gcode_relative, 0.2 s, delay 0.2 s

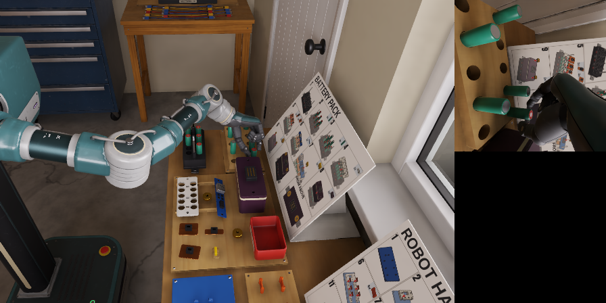R 707 61 62, 33 -47 -82, 82 57 0, 15, tips 15 26 124, 16 68 125, 6 44 75, -10 40 66, -21 39 60. Camera 563 -749 758, 6 75 -65, 100 -6 2

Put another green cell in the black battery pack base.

G91 G1 X-0.6 Y0.0 Z0.5 A0.0 B0.0 C0.0 S6.1
M100 (thumb) -0.9 2.9 0.0
M100 (index) -0.9 -2.0 0.1
